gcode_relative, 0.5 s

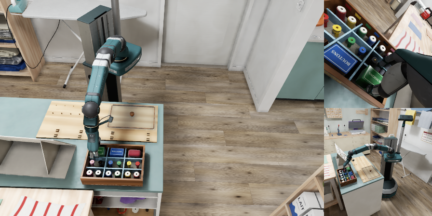R 381 -669 68, -9 18 -98, 41 -89 -20, 37, tips 15 20 124, 21 71 125, 4 72 125. Base. Camera 926 -1154 1133, -27 62 -73, 89 46 6

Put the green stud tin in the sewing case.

G91 G1 X-0.2 Y-0.8 Z-3.9 A0.0 B0.0 C0.0 S22.3
M100 (thumb) 0.1 -5.1 1.4
M100 (index) -0.5 3.6 0.4
M100 (middle) -0.1 1.1 0.5
